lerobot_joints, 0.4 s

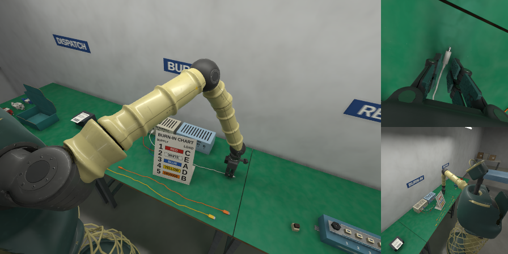R joints 110 36 -29 87 40 -25 25, 533 -762 30, 0 0 -100, -97 26 0, 23. Torso joints 827. Base. Camera -126 -536 945, 76 4 -65, 10 -99 5
{"j1.pos": 109.5, "j2.pos": 35.6, "j3.pos": -28.6, "j4.pos": 86.7, "j5.pos": 40.3, "j6.pos": -25.4, "j7.pos": 25.4, "grip.pos": 20, "t1.pos": 827.5, "forward.pos": 0.0, "left.pos": 0.0, "turn_left.pos": 0.0}

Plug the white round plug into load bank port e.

{"j1.pos": 108.5, "j2.pos": 35.9, "j3.pos": -27.8, "j4.pos": 86.0, "j5.pos": 40.4, "j6.pos": -25.1, "j7.pos": 25.4, "grip.pos": 20, "t1.pos": 827.5, "forward.pos": 0.2, "left.pos": 0.0, "turn_left.pos": 0.0}
